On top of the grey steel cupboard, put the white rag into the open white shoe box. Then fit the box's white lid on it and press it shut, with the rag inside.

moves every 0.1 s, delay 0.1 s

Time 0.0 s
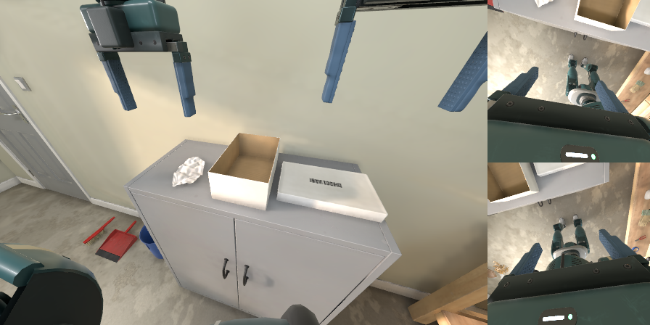C535 R542514299500600500596500471110e592482248 L465522318500600500596500472110e402492285

hold
R502504504 L499504504
R505511509 L496510510500499500500e497511510
R509522518 L493520519500498500500e494517515
R514531527 L490529529500497500500e494517514
R517538533 L488535534500497500500e495516512
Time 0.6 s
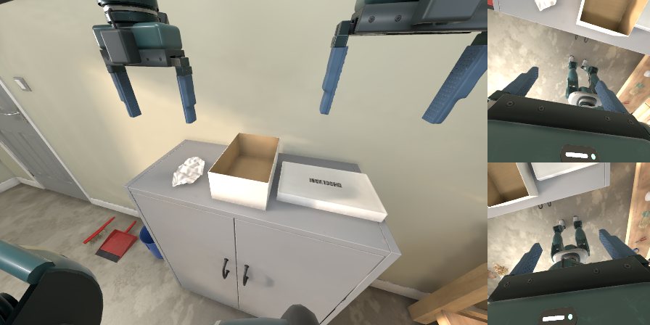C535 R544518302500600500596500471110e594484250 L464527322500600500596500474110e401496288

R518540534 L487537536500497500500e496516512
R518541534 L487538537500497500500e498516513
R518541534 L487538537500497501500e499515513
R518541535 L487538536501497501500e501514513
R518540535 L487537536501497500500e502515513
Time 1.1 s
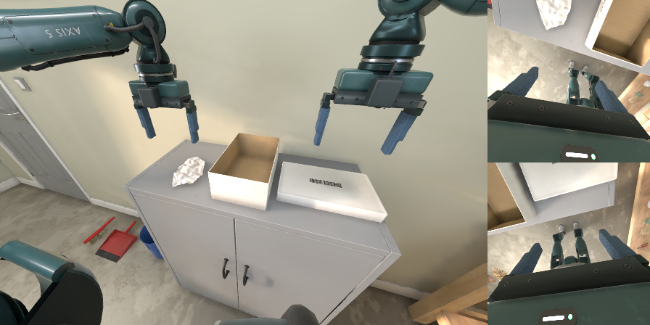C535 R553540320500600500596500471110e598494260 L457546341500600499598500479110e400505295

R518541535 L486538536501497500500e502521516
R517540535 L486537537501497500500
R517541535 L487537537500497500500e506522518
R518541534501499501500 L487537536500497500500e508522518
R518541534 L487538536501497500500
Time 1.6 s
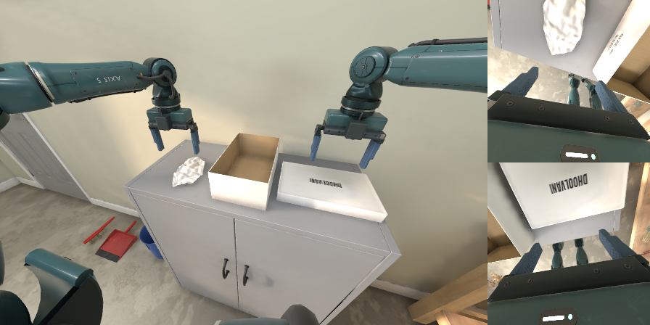C535 R564564341500600500596500471110e597506272 L449568362500600499599500485110e402515304

R518540535 L488537536501497500500
R516537531 L489533533501497501500
R513530526 L491527527
R509522519 L494519520501498500500
R506515513 L496513514
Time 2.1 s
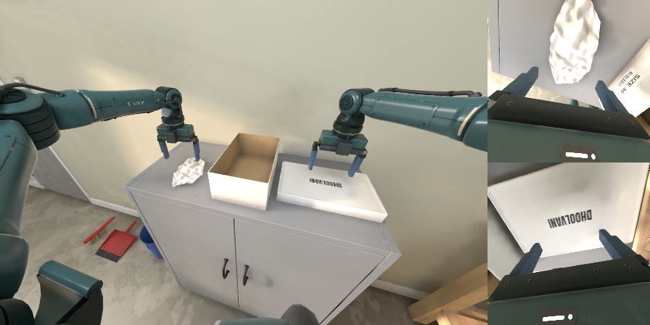C535 R572583356500600500596500472110e591522283 L443586379500600499599500490110e408524312

R504508508 L498507508
R502503504e494499503 L500503503
Re497497501 L500500501
hold
hold
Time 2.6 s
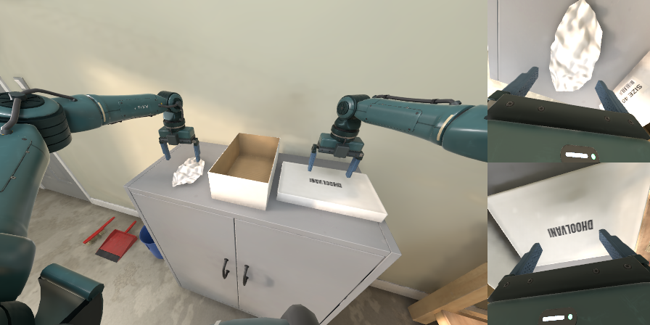C535 R574586359500600500596500472110e587525286 L442589382500600500600500491110e411526315

R500502500 L501502500
R500508500 L500512500
R500516500 L500524500
R500521500 L500531500
R500520500 L500530500
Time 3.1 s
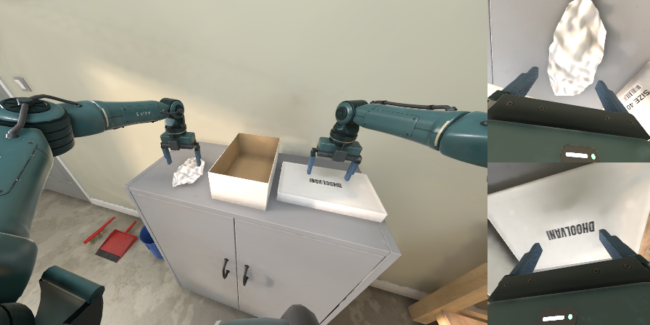C535 R574591359500600500596500472110e588527286 L443595382500600500600500491110e411528315

R500515500 L500523499
R500511500 L500516500
R500510500 L500512500
R500509500 L500511500
L500507500
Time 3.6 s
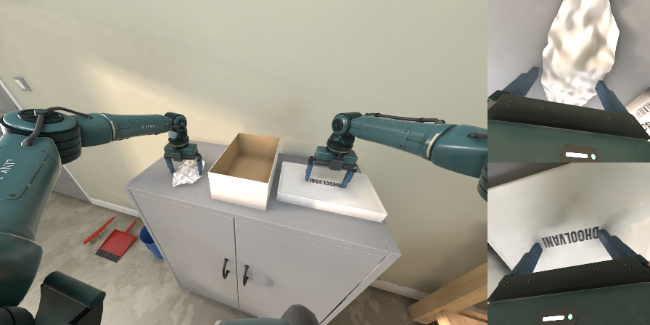C535 R574598359500600500596500472110e589531286 L443605382500600500600500491110e411533316

R500504500
hold
hold
L499504500499500501460
L499503500499500501460
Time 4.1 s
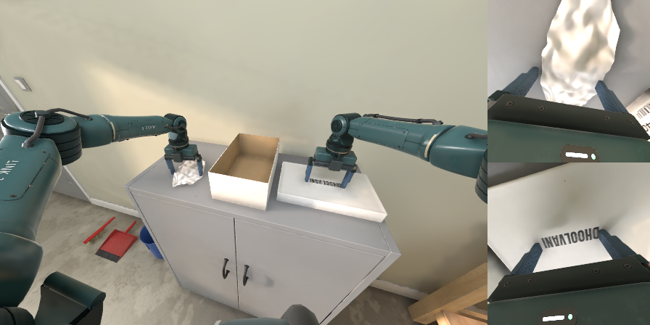C535 R574598360501600501596499472110e588531287 L443606383501600500600499491110e411534317

L499503500500500502460
L499503500500500502490
L499503500500500502490
L499504500500500501490
L499504500499500501490
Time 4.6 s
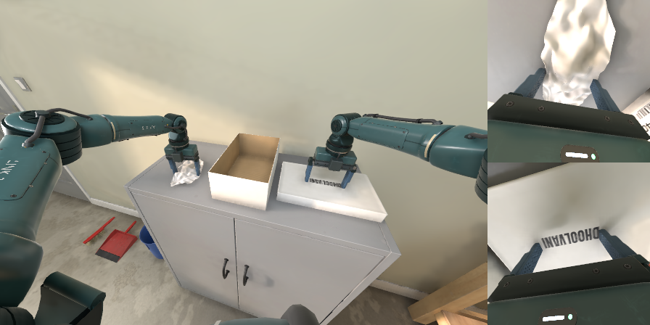C535 R574598360501600500596499472110e588531287 L443606383501600501600499491084e411534317

L498503500499500501490
L499503500500500501490
L500503500500500501490
L499503500500500502490
L498503500500500502490
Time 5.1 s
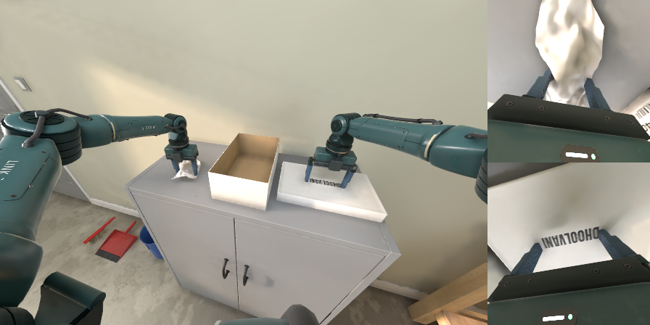C535 R574598359501600500596499472110e588531287 L443606383501600500600499491066e411534317

L499504500499500501490
L499504500499500501490
L499503500500500501490
L499503500500500501490
L498504500500500501490
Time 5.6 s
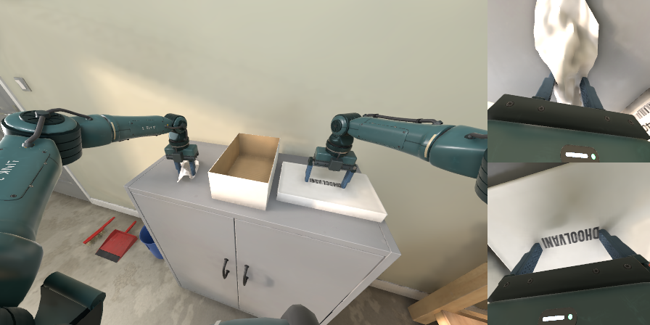C535 R574598360501600500596499472110e588531287 L443606383501600500600499491045e411534317

L499504500499500501490
L498503500499500501490
L499503500500500501490
L499503500500500501490
L499503500500500501490
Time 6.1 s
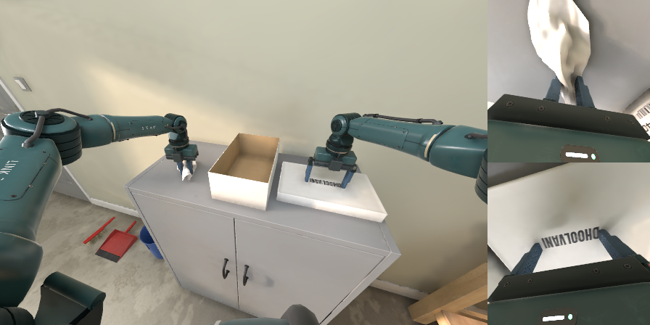C535 R574598359501600500596499472110e588531287 L443606382501600500600499491021e411534317

L499503500499500501491
L498503500499500501492
hold
L499503500500500501495
hold
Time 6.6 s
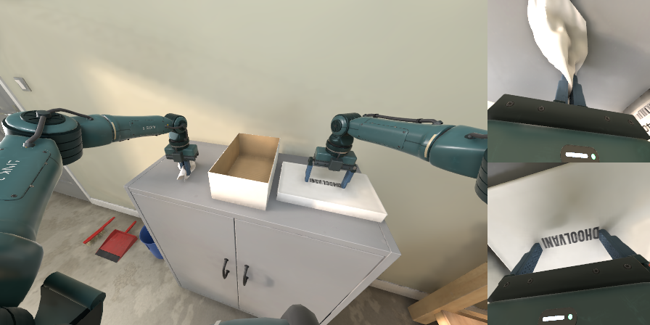C535 R574598359501600500596499472110e588531287 L443606383500600500600500491003e412534317

hold
R500504500 L499496500
R500505500 L499482500
R500506495500498501500 L500465501
R499506486500495501500 L501453501
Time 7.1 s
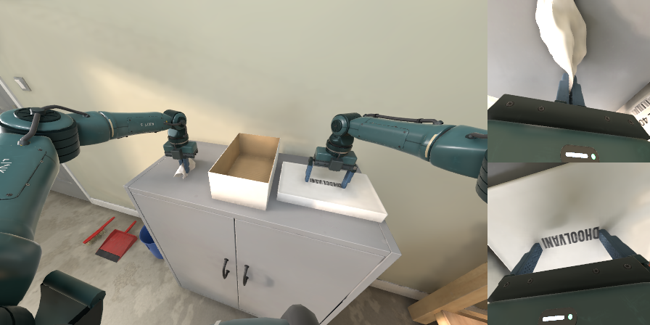C535 R574598359501600500596499472110e589531287 L443603382500600500600500491002e411532316

R498506475499492501500e522488486 L501447500
R498505469499490501500e525487483 L501445500
R498505467499488501500e525488481 L504446500
R498505466499488501500e524490481 L509448499
R499505466499488501500e522491481 L520456498499501499500
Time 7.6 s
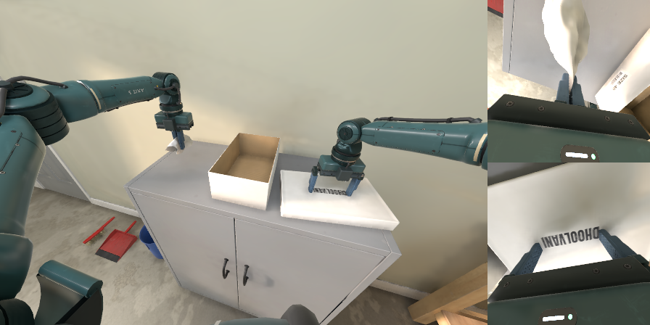C535 R573598346501600501599499489110e599525280 L444573382500600500600500491002e412522314

R499505466499488501500 L535469496500502499500
R499505468499489501500 L547483495500504500500
R499505471499490501500 L553494494500505501500
R499505478499492501500 L554501493500505500500
L554504493500505500500
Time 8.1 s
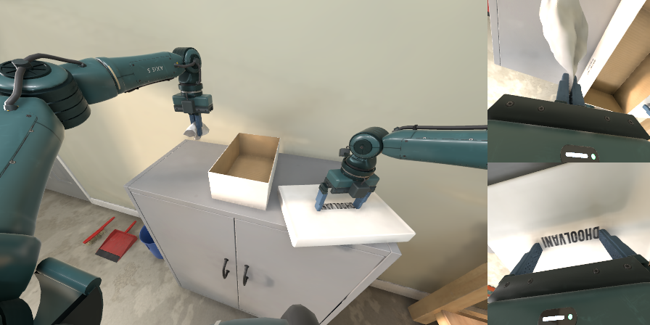C535 R572598332501600501600499507110e609520270 L462561380500600500599500486002e423516317

L554504494500505500500
R500505498 L555503494500505499500
L553503493500505499500e536498504
L551502493500505500500
L544502494500505500500
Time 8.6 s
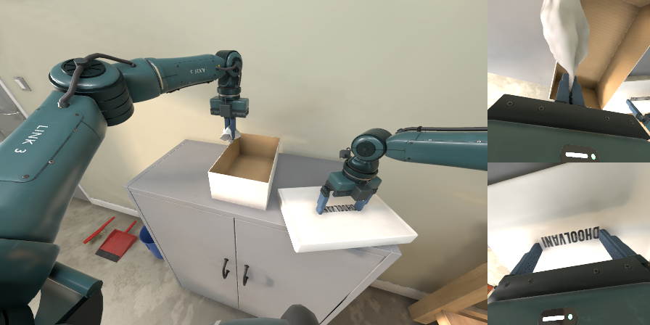C535 R572598330500600501599499510110e610520269 L493562375500600500597500476002e441515320

L532502496
L518501498501502499500
L507500500
hold
hold
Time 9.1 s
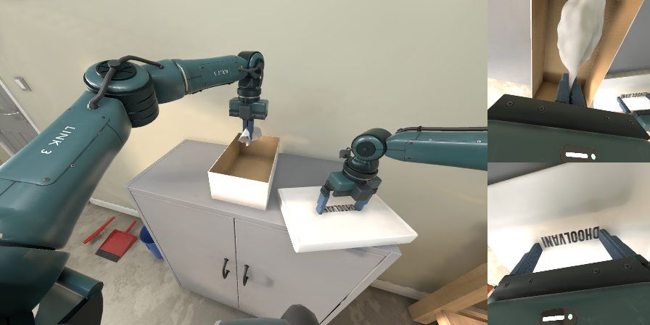C535 R572598330500600501599499510110e610520269 L505563374500600500596500472002e452516321

L500501500
hold
hold
hold
hold
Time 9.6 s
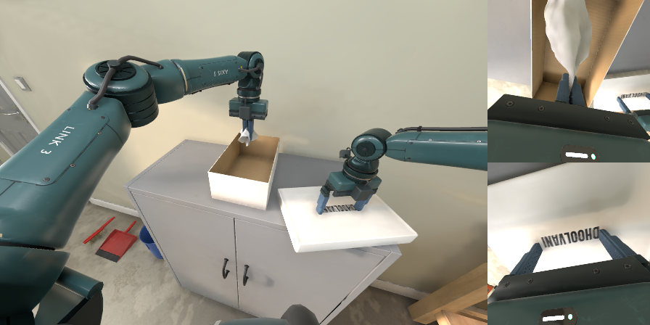C535 R572598330500600501599499510110e610520269 L505563374500600500596500472002e452516321

hold
hold
hold
hold
hold
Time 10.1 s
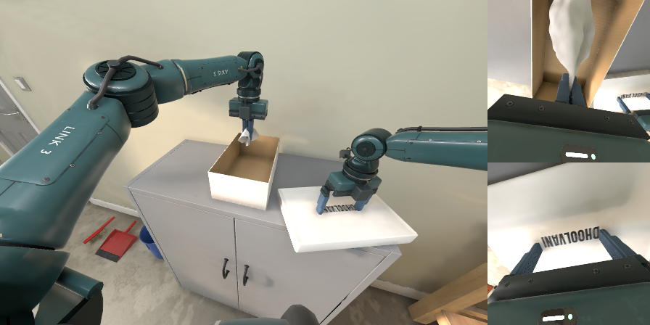C535 R572598330500600501599499510110e610520269 L505563374500600500596500472002e452516321

hold
hold
hold
hold
hold
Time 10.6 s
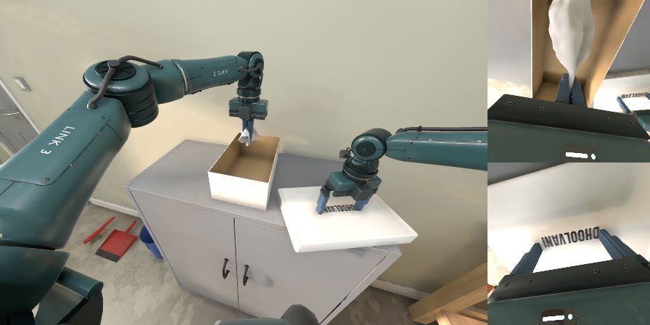C535 R572598330500600501599499510110e610520269 L505563374500600500596500472002e452516321

hold
hold
hold
hold
hold
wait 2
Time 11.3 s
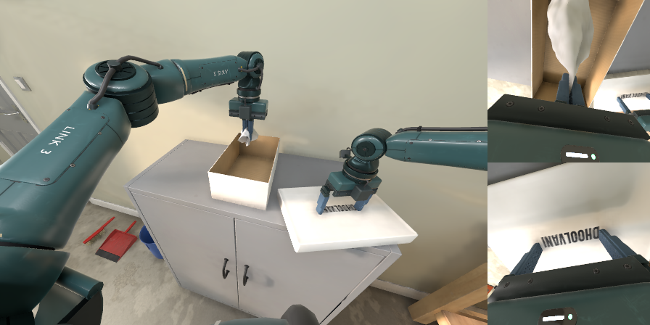C535 R572598330500600501599499510110e610520269 L505563374500600500596500472002e452516321

hold
hold
R500490498 L501513501
R498476494e500485493 L501527501
R492470483499500500500e502481488 L499536500
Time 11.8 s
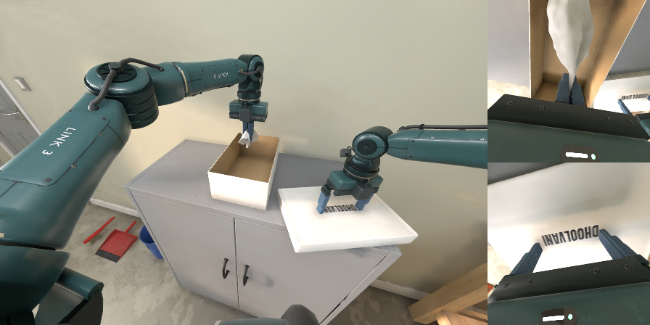C535 R572595329500600500599500510110e610520268 L505567374500600500596500472002e452517321

R484476469498501500500e505483485 L499538500
R480487459497501500500e506487485 L500540499
R478496456497501500500e505489487 L501540500
R477500455497501500500e503491490 L500540501
R478500456497500500500e502492492 L500540500
